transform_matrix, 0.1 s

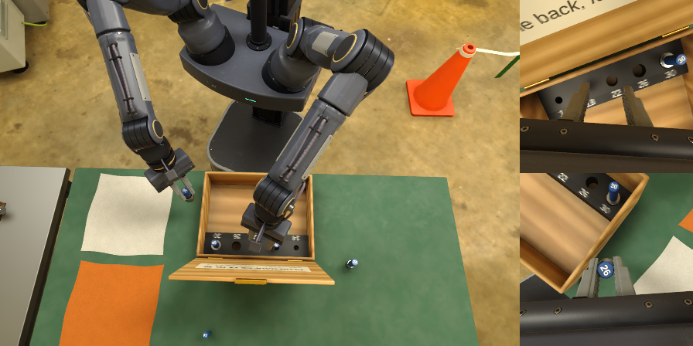R 570 49 154, 20 38 -91, 90 -44 1, 17. L 603 286 134, 28 -2 -96, -5 -100 0, 42. Base. Camera 745 353 1002, -34 -16 -93, -40 91 -1
right matrix: 0.396 0.897 0.196 0.570 0.814 -0.442 0.377 0.049 0.424 0.010 -0.906 0.154; gripper: 0.017
left matrix: 0.960 -0.053 0.276 0.603 -0.050 -0.999 -0.017 0.286 0.276 0.002 -0.961 0.134; gripper: 0.042
base: 0.000 0.000 0.000

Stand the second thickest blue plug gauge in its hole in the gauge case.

right matrix: 0.522 0.811 0.262 0.588 0.736 -0.584 0.342 0.080 0.431 0.014 -0.902 0.169; gripper: 0.000
left matrix: 0.961 -0.010 0.276 0.584 -0.008 -1.000 -0.006 0.338 0.276 0.004 -0.961 0.137
